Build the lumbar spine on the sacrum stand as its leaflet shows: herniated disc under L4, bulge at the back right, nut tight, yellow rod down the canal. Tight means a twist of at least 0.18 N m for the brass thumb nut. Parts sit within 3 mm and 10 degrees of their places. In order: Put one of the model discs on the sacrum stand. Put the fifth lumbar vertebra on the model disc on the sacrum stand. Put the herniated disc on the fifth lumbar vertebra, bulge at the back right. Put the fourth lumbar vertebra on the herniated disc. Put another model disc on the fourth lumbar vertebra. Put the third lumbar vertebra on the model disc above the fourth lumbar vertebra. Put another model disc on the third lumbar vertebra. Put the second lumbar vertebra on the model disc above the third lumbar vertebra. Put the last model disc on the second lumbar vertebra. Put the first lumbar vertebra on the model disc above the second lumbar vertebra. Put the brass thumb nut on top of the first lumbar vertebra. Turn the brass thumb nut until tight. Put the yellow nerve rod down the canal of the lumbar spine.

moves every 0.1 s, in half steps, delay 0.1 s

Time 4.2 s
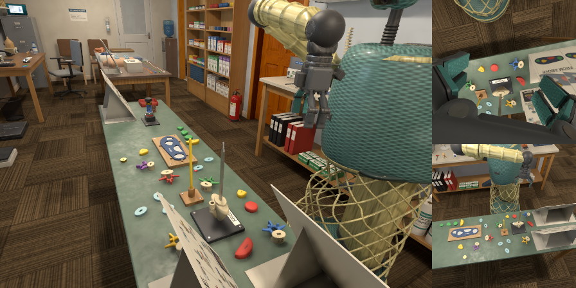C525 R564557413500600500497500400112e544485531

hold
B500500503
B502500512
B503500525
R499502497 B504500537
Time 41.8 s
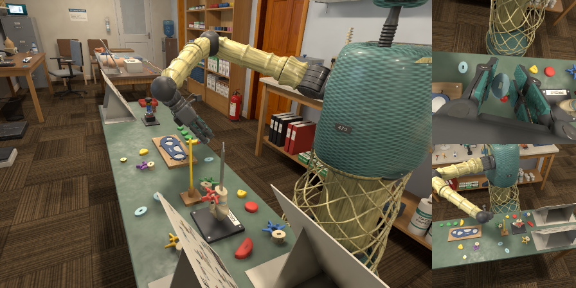C525 R492591464563577511516500401032e492519570

R523410432498564499500
R522410433498564499500
R522412433498564499500
R522412429498564499500
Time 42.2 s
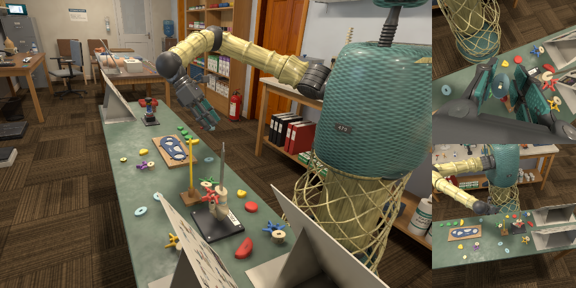C525 R497572450561577481470500405032e496513576

R523414423498562499500
R524422414498560499500
R527432407498556499500
R524456395498550499500
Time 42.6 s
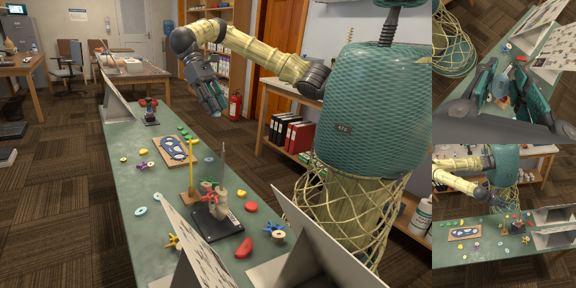C525 R501554434546577456431500427032e500504577

R521484385498542499500
R518516388498530499500e501440413
R516540402497520501500e496458413
R511554433497512501500
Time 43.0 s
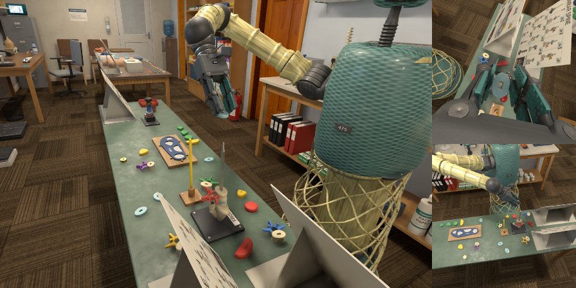C525 R505550411532577445413501451032e501490562

R508556462
R503544484
R501528494
R501514498
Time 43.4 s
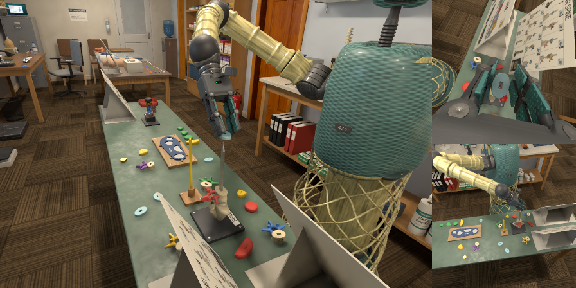C525 R507560401529576442411500455032e499489552

hold
hold
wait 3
R499502497
R497504497
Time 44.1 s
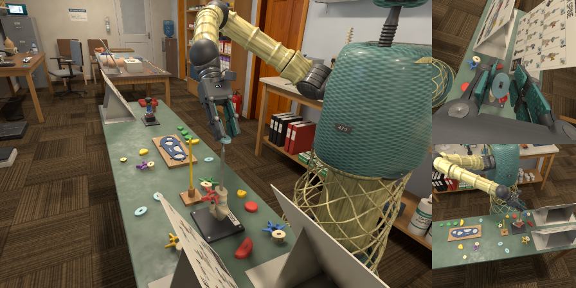C525 R507562401529576442411500455032e498489551

R498506499
R500510500
R500512500
R501512498
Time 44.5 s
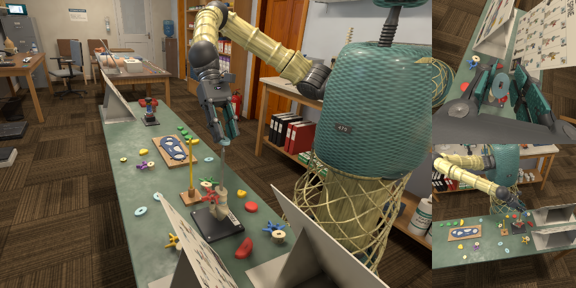C525 R507564401529576442411500455032e498490551

R501508498
hold
hold
R500510500
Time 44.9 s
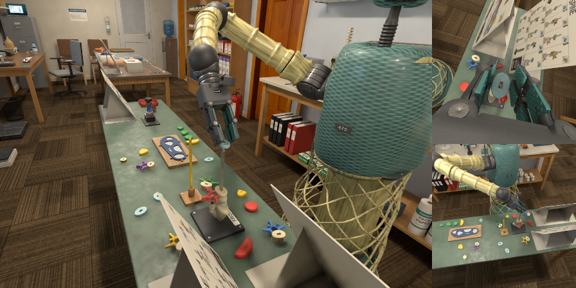C525 R507565401529576442411500455032e497491550

R501518498
R501524498
R501526498
R503538499500498500500e494508489
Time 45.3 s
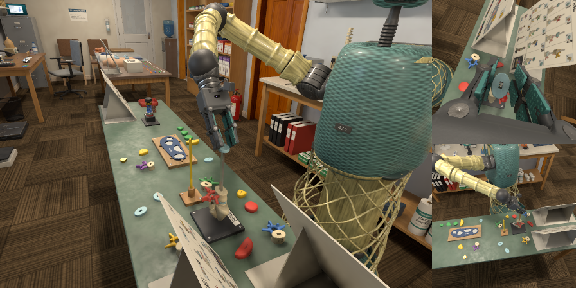C525 R507569401529576442411500455032e497492549

R501552498
R499570497
R499584497
R499594497
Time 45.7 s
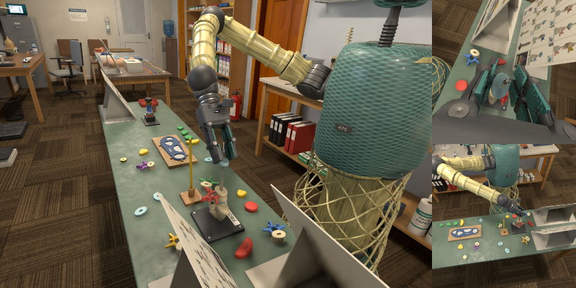C525 R507582401530577443411500454032e494495547

R500590496e483528473
R499578497e485526474
R501562498
R501538498
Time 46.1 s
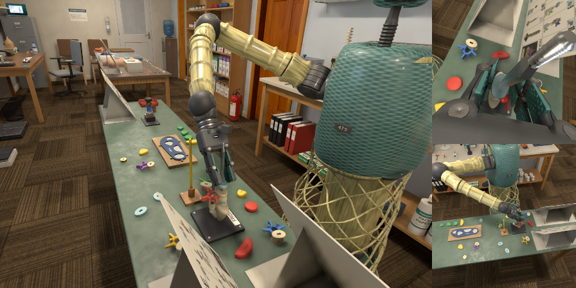C525 R507600401530576443411500454032e490502542

R501518498
hold
hold
R501500498500500500500
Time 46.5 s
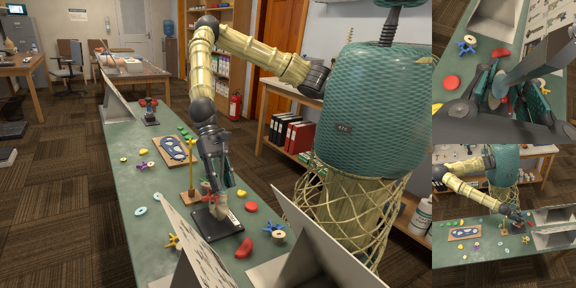C525 R507603400529577443411500454032e489504540

hold
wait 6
R500500500500500500515
R500502500500500500513
hold
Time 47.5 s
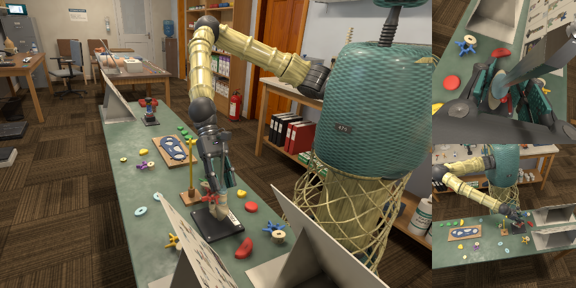C525 R507603401530577443411500454046e489504541

hold
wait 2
R499494502
R493482512
R485466524
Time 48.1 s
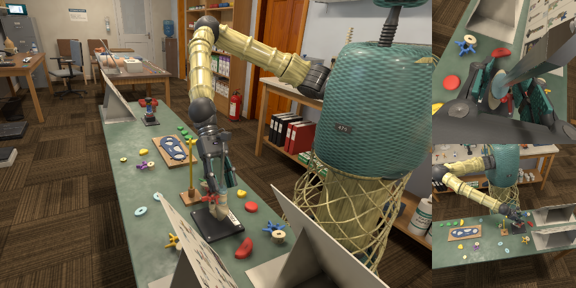C525 R506603401530577443411500454045e489505541

R475444537
R465430541500496500500
R454430530500492500500e509502550
R446440509502490501522
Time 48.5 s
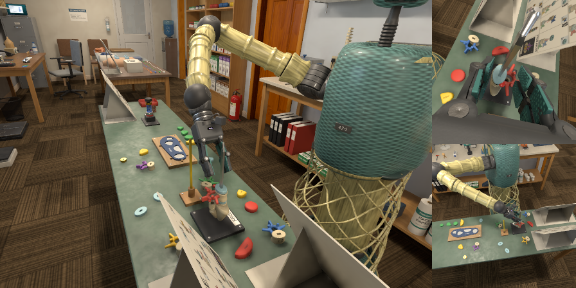C525 R501592408530576443411500454045e491504552

R438458477502486501500
R436480453500482500500
R442512432500480500500
R453538421500480500500
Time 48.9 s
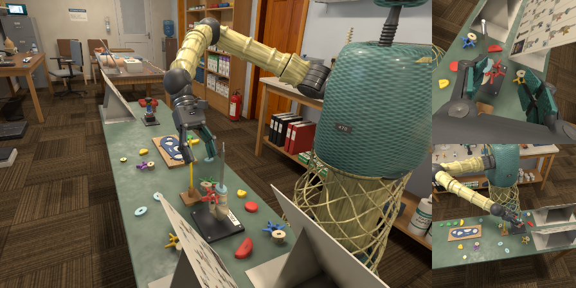C525 R488583405535577446417500445067e490507550

R470564413500478500500e475548387
R484582410500478500500e480554380
R499592410500480500500e485562384
R507594418499484502500e489568399
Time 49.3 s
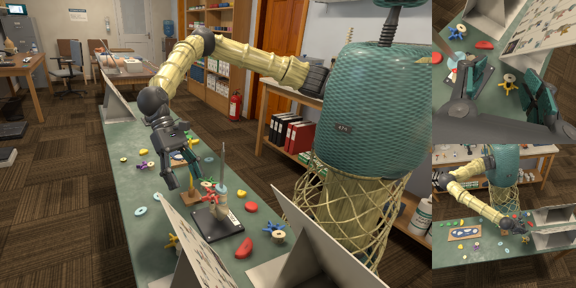C525 R481595387544577454427501432067e484517526

R510592437499492502500e490580432
R509586458497498501500e491574455
R505576478497500501500
R504558491
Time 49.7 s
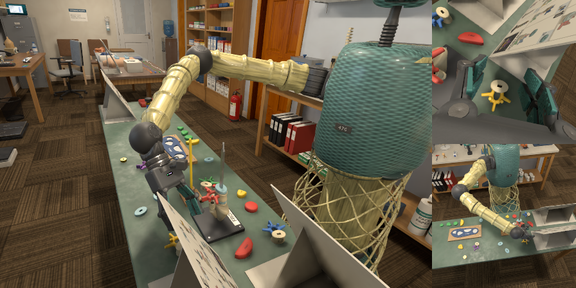C525 R482615374548577457433501426067e482533509

R503540497
R502522501
R500512500
hold
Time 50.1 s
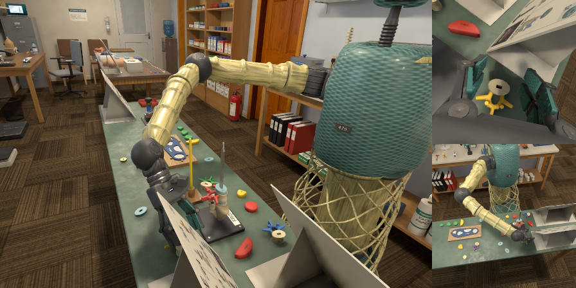C525 R482624372548577457433500426067e481539507

hold
hold
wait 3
R501500503
hold
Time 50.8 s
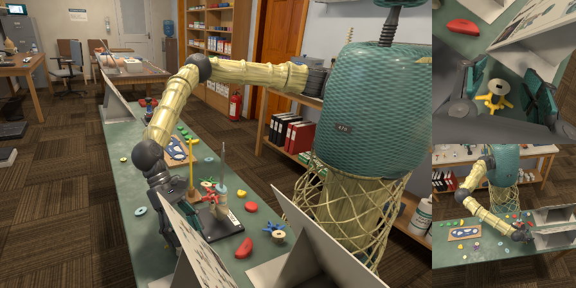C525 R482625372547577457433500426067e481539507

hold
hold
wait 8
R500512500500502500500
R499528502500504500500
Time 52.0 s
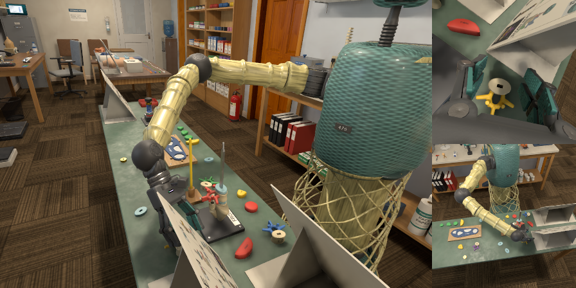C525 R482625373547577457433500426067e481539507

R499538502
R499536502500502500500
R500530500500502500500
R501520498
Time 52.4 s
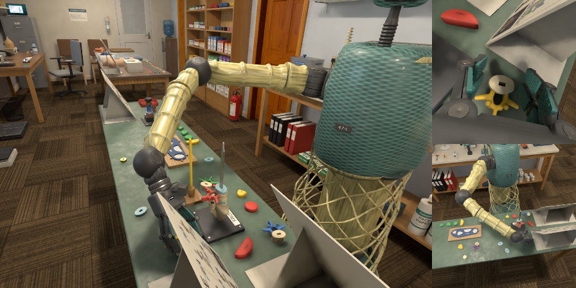C525 R482632373547576456431500427067e481543507

R501510498
hold
hold
R502500501500500500474
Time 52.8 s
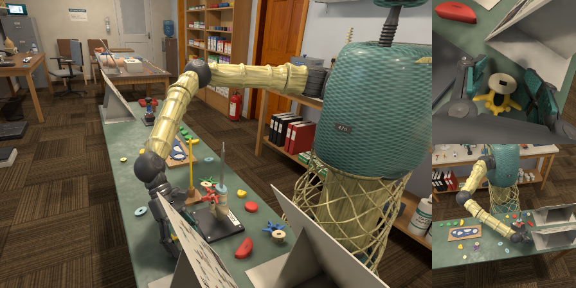C525 R482635373546576455431500428067e481545507

hold
hold
hold
hold
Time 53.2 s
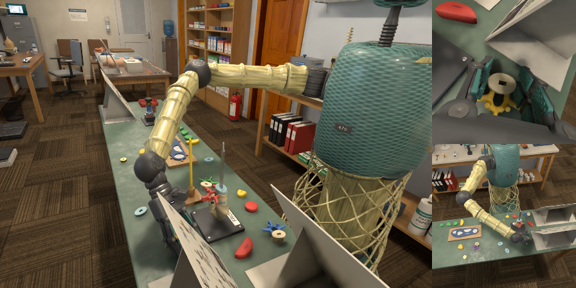C525 R482635373547576455431500428048e481545507

hold
R500500500500500500490
hold
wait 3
R502474501e502474501
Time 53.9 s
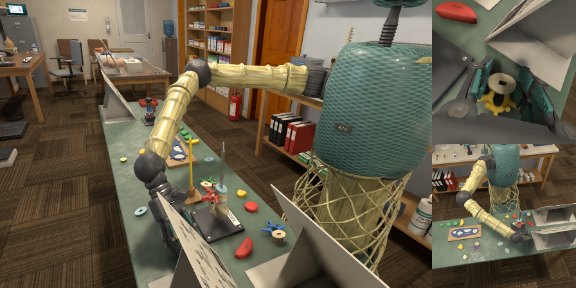C525 R482635373547576455431500428048e481545507

R505444504e502458512
R503408514
R500388526502500501500
R496376535
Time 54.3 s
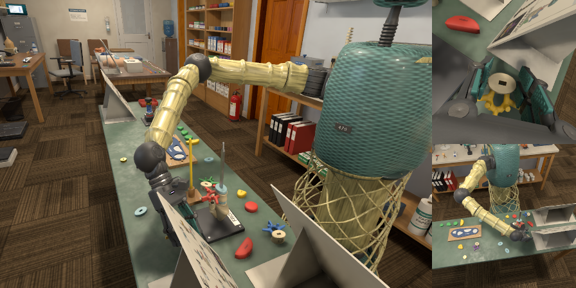C525 R482627374546576455431500428048e481537510

R500376541501498498500e507434553
R500376546501486498500
R504376547500472500500
R507386544500456500500
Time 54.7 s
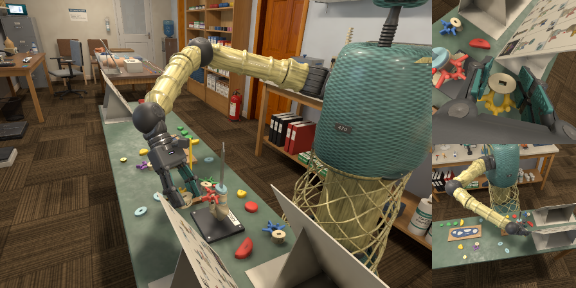C525 R482598383548577457433500426048e483524521

R511394540503442499500
R511398535503432499500
R514402534503428499500e512470442
R522406536503426499500e515466439
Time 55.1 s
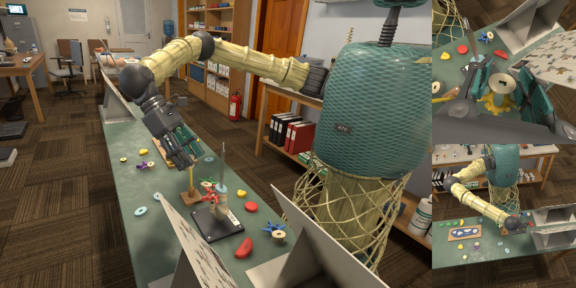C525 R483577391558577474460499408048e484518519

R531412533503428499500e516466442
R546424529503434499500
R561442526501442498500
R573474523501454498500
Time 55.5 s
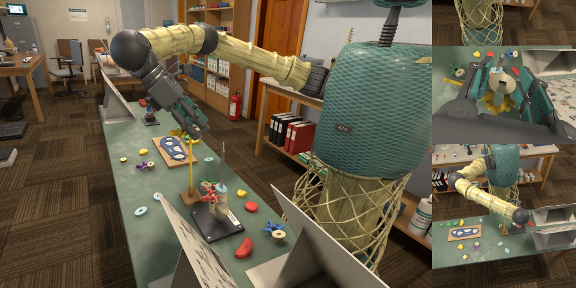C525 R490556399563577510516500401048e487511509

R576504515502466501500
R562532507502478501500
R543546501501488498500
R522544501
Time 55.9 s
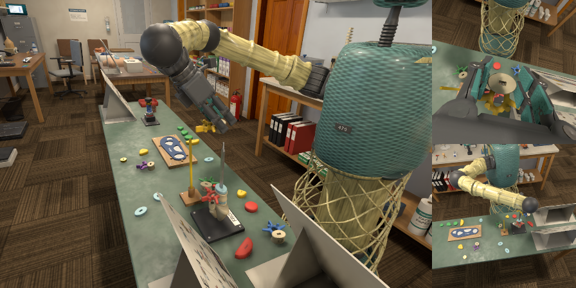C525 R505555403557577527542501409048e488509507

R506530501
R502514501
hold
hold
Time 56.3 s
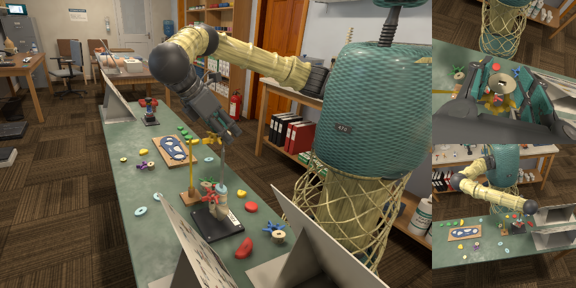C525 R507562403558576528544500410048e487512506

hold
R498498499500502500500
R499498497500504500500
R499504497
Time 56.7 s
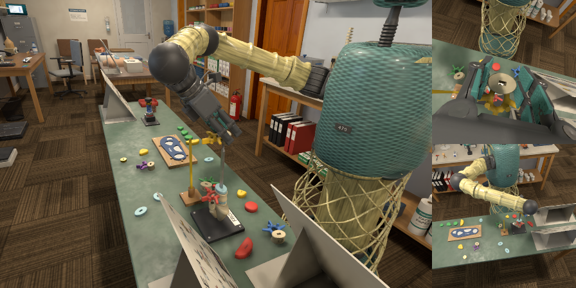C525 R507562403558577528543500410048e487512507

R500508500
R500510500
R501510498
R501508498
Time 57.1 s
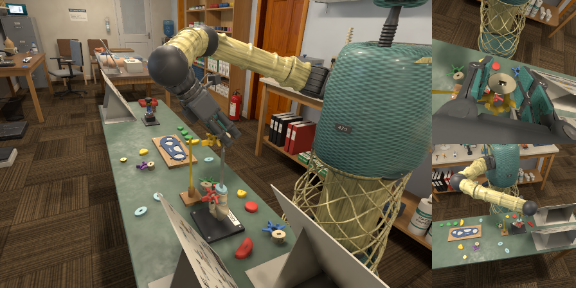C525 R507564403558577527542500409048e487513507

hold
hold
hold
R500508500
R500518500
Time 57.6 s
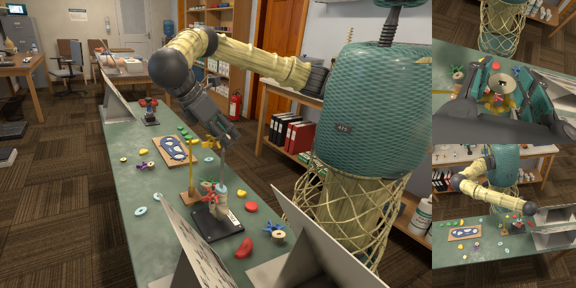C525 R507565403558577527542500409048e487514507

R500524500
R499526502
R499536502
R500548500
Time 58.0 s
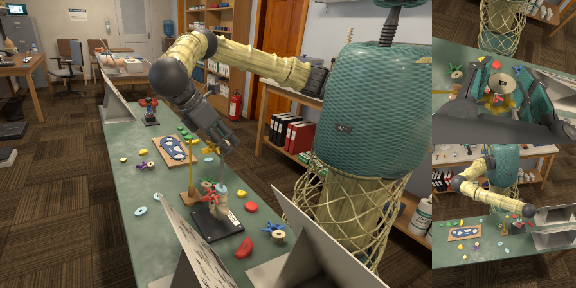C525 R507570403558576527542500409048e486516507

R500566500
R501578503
R500584504e493532497
R498584504e494528498
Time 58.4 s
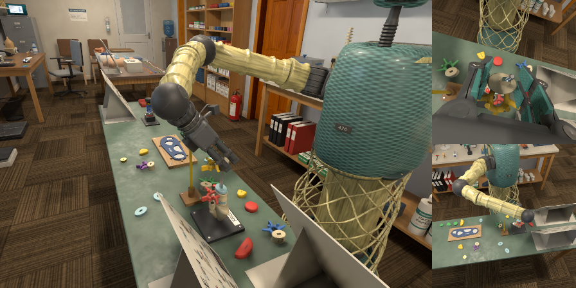C525 R507583403559576527542500409048e484522506

R498572504e494530498
R497556501e495528496
R497534501e498514495
R499516502
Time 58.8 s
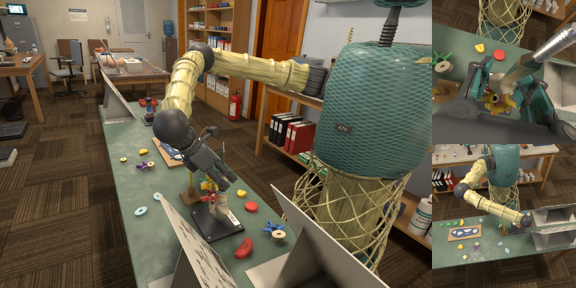C525 R507600403559576527542500409048e483529505

hold
hold
R500500500
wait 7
R500500500500500500514
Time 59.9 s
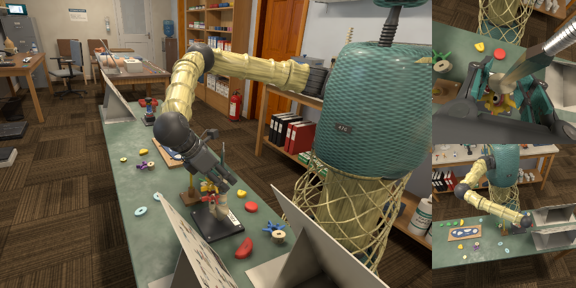C525 R507600403558577527542500409048e483529504

R501500498500500500513
hold
hold
R501498498
hold
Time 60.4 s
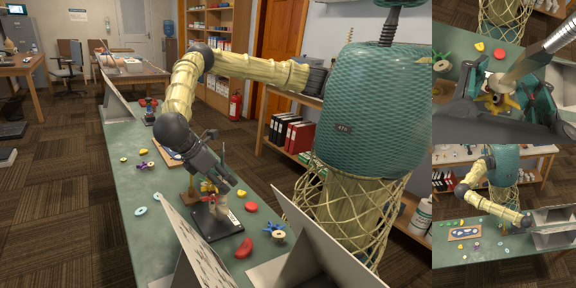C525 R507601403558576527542500409061e483529504

hold
R493490497
R480474491
R463450480499504502500
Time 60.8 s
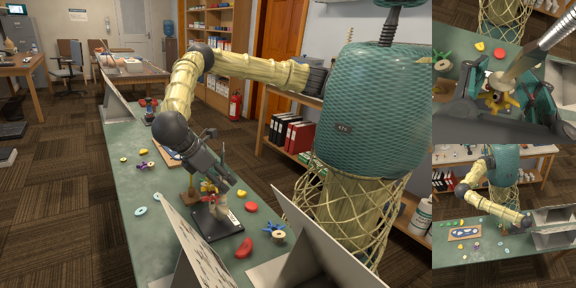C525 R506599402558576527542500409061e483529504

R447430471499510502490
R435416468501522503500
R431414468500536504500
R429420474499548506500
